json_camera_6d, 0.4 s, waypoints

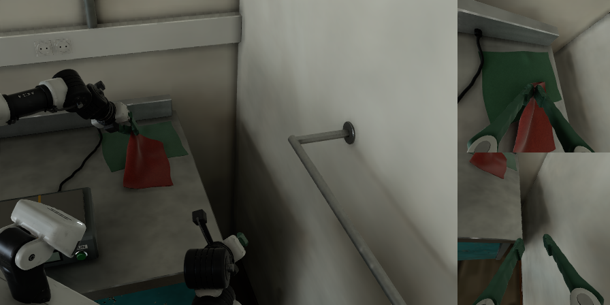R 5 216 1192, 18 2 98, 82 -56 -13, 44. L -298 -69 1617, 31 27 91, 94 -24 -25, 2. Camera 1878, 2 -80 -59
{"right": {"position": [0.005, 0.216, 1.192], "rotation": [-0.548, -0.829, 0.116, 0.818, -0.559, -0.134], "gripper": 0.044}, "left": {"position": [-0.298, -0.069, 1.617], "rotation": [-0.149, -0.934, 0.325, 0.940, -0.236, -0.247], "gripper": 0.002}}

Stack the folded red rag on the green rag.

{"right": {"position": [0.005, 0.216, 1.192], "rotation": [-0.548, -0.828, 0.116, 0.818, -0.560, -0.133], "gripper": 0.044}, "left": {"position": [-0.331, -0.083, 1.684], "rotation": [-0.205, -0.940, 0.273, 0.918, -0.281, -0.279], "gripper": 0.000}}
